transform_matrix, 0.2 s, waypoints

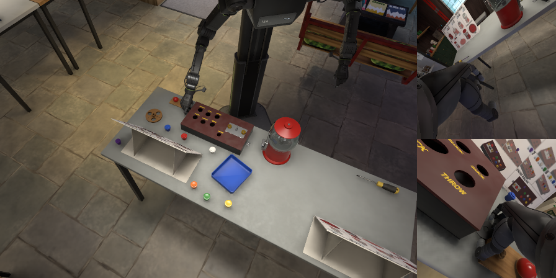R 211 -493 800, 0 0 -100, 79 -61 0, 32, tips 13 9 91, 13 70 91, 5 37 63, -9 34 55, -17 33 50. L 307 374 953, 0 0 -100, -94 35 0, 33, tips 13 -8 92, 13 -70 93, 5 -37 62, -8 -34 55, -18 -33 50. Base. Camera 1244 -587 2090, -53 11 -84, 21 98 0
right matrix: 0.613 0.790 0.002 0.211 0.790 -0.613 0.000 -0.493 0.001 0.001 -1.000 0.800; gripper: 0.032; thumb: 0.013 0.009 0.091; index: 0.013 0.070 0.091; middle: 0.005 0.037 0.063; ring: -0.009 0.034 0.055; little: -0.017 0.033 0.050
left matrix: -0.347 -0.938 -0.004 0.307 -0.938 0.347 -0.002 0.374 0.003 0.003 -1.000 0.953; gripper: 0.033; thumb: 0.013 -0.008 0.092; index: 0.013 -0.070 0.093; middle: 0.005 -0.037 0.062; ring: -0.008 -0.034 0.055; little: -0.018 -0.033 0.050
base: 0.000 0.000 0.000

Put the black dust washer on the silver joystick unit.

right matrix: 0.613 0.790 0.002 0.211 0.790 -0.613 0.000 -0.493 0.001 0.002 -1.000 0.800; gripper: 0.022; thumb: 0.014 0.016 0.091; index: 0.014 0.062 0.092; middle: 0.005 0.037 0.062; ring: -0.008 0.034 0.056; little: -0.018 0.033 0.050
left matrix: -0.353 -0.936 -0.006 0.307 -0.936 0.353 -0.001 0.374 0.003 0.005 -1.000 0.953; thumb: 0.012 -0.008 0.092; index: 0.013 -0.070 0.092
